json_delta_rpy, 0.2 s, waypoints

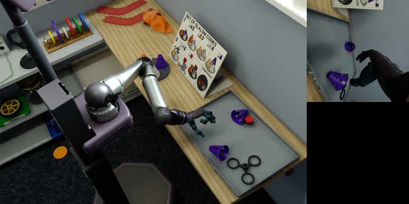R 395 -300 141, 26 -65 -72, 96 24 12, 67, tips 15 6 125, 24 88 125, 7 88 125, -10 40 66, -21 39 60. Base. Camera -191 -992 1434, 29 58 -76, 79 -60 -16

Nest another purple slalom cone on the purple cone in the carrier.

{"arm": {"position": {"x": -3.3, "y": -27.4, "z": -17.0}, "rotation": {"roll": -2.0, "pitch": -0.5, "yaw": 0.5}, "thumb": {"thumb_x": 0.1, "thumb_y": 0.0, "thumb_z": 0.0}, "index": {"index_x": 0.0, "index_y": 0.2, "index_z": 0.0}, "middle": {"middle_x": 0.0, "middle_y": 0.2, "middle_z": 0.0}, "ring": {"ring_x": 0.0, "ring_y": 0.3, "ring_z": -0.5}, "little": {"little_x": -0.1, "little_y": 0.2, "little_z": -0.2}}}
